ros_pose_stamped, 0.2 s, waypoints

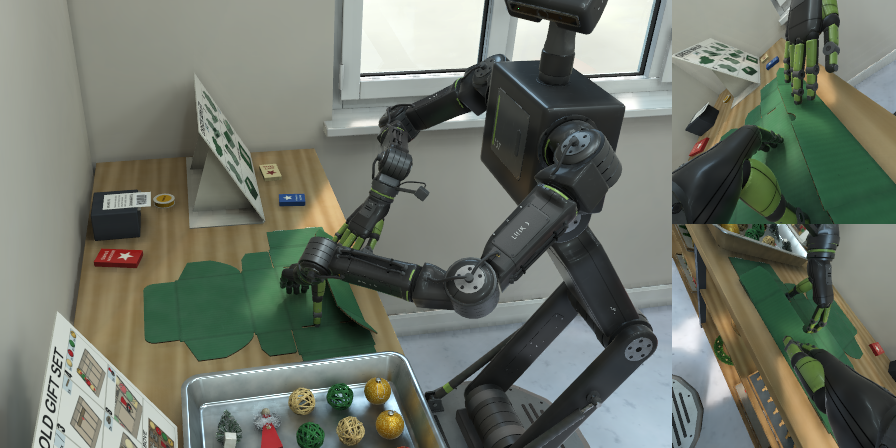R 356 -84 836, -12 -7 -99, 85 50 -14, 30, tips 56 104 74, 27 141 100, 4 155 100, -17 142 102, -40 123 85. L 525 55 815, 2 -3 -100, -13 99 -3, 96, tips 15 11 122, 21 -106 124, 4 -107 125, -13 -107 122, -28 -104 102. Base. Camera 737 1356 1791, -17 -84 -51, -98 19 2
right_pose: {position: {x: 0.3561, y: -0.0838, z: 0.8359}, orientation: {x: -0.496, y: -0.866, z: 0.060, w: 0.034}}
right_gripper: {position: 0.0295}
right_thumb: {thumb_x: 0.0557, thumb_y: 0.1036, thumb_z: 0.0742}
right_index: {index_x: 0.0266, index_y: 0.1409, index_z: 0.1003}
right_middle: {middle_x: 0.0044, middle_y: 0.1553, middle_z: 0.0998}
right_ring: {ring_x: -0.0173, ring_y: 0.1418, ring_z: 0.1015}
right_little: {little_x: -0.0396, little_y: 0.1232, little_z: 0.0849}
left_pose: {position: {x: 0.5248, y: 0.0548, z: 0.8149}, orientation: {x: -0.064, y: 0.998, z: -0.015, w: 0.011}}
left_gripper: {position: 0.0960}
left_thumb: {thumb_x: 0.0154, thumb_y: 0.0114, thumb_z: 0.1224}
left_index: {index_x: 0.0211, index_y: -0.1057, index_z: 0.1242}
left_middle: {middle_x: 0.0043, middle_y: -0.1068, middle_z: 0.1254}
left_ring: {ring_x: -0.0126, ring_y: -0.1069, ring_z: 0.1215}
left_little: {little_x: -0.0281, little_y: -0.1044, little_z: 0.1022}
base: {forward: 0.0000, left: 0.0000, turn_left: 0.000}

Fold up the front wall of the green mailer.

right_pose: {position: {x: 0.3461, y: -0.0983, z: 0.8379}, orientation: {x: -0.483, y: -0.873, z: 0.060, w: 0.034}}
right_gripper: {position: 0.0296}
right_thumb: {thumb_x: 0.0559, thumb_y: 0.1037, thumb_z: 0.0737}
right_index: {index_x: 0.0268, index_y: 0.1418, index_z: 0.0985}
right_middle: {middle_x: -0.0005, middle_y: 0.1560, middle_z: 0.0990}
right_ring: {ring_x: -0.0176, ring_y: 0.1448, ring_z: 0.0975}
right_little: {little_x: -0.0397, little_y: 0.1232, little_z: 0.0848}
left_pose: {position: {x: 0.5211, y: 0.0578, z: 0.8009}, orientation: {x: -0.064, y: 0.998, z: -0.001, w: 0.003}}
left_gripper: {position: 0.0883}
left_thumb: {thumb_x: 0.0158, thumb_y: 0.0075, thumb_z: 0.1231}
left_middle: {middle_x: 0.0067, middle_y: -0.0972, middle_z: 0.1274}
base: {forward: 0.0000, left: -0.0002, turn_left: 0.000}
